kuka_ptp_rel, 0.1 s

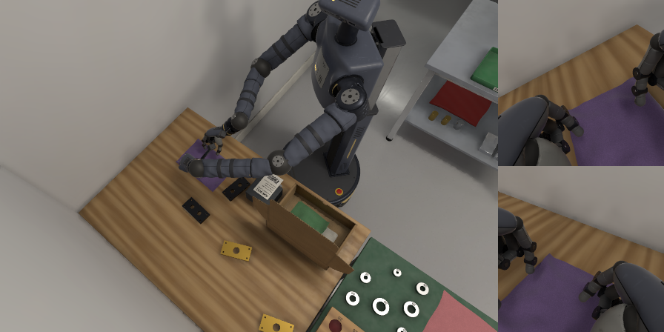R joints 53 -5 -71 70 5 -82 116, 617 122 68, 29 37 -88, 79 -62 -1, 34, tips 15 13 124, 15 81 126, 7 44 74, -10 41 66, -21 39 60. L joints 68 26 -69 42 101 -58 -39, 691 191 67, -15 -15 -98, -71 70 0, 33, tips 15 -14 124, 15 -80 126, 7 -43 74, -10 -40 66, -21 -39 60. Torso joints 730. Base. Camera 493 890 1386, -2 -45 -89, -99 15 -5

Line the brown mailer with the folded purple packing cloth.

R: PTP_REL {A1 0.31, A2 0.09, A3 -1.35, A4 -0.82, A5 0.62, A6 0.92, A7 1.10}
L: PTP_REL {A1 -0.57, A2 -0.32, A3 0.09, A4 -0.62, A5 0.12, A6 0.44, A7 -0.72}
L: GRIP(33.5)
